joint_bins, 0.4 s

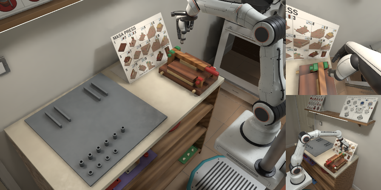R joints 10 16 86 -33 59 17, 699 -137 216, -9 6 -99, 81 -58 -10, 18, tips 22 38 176, 22 94 178, 9 62 105, -14 57 94, -30 55 85. Torso joints 480. Base. Camera -102 957 1070, 51 -49 -71, -69 -72 1

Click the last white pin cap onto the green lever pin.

145 132 123 185 117 39 27 127 128 129 127 128 129 128 128 128 128 128 128 128 129 128 128 128 128 128
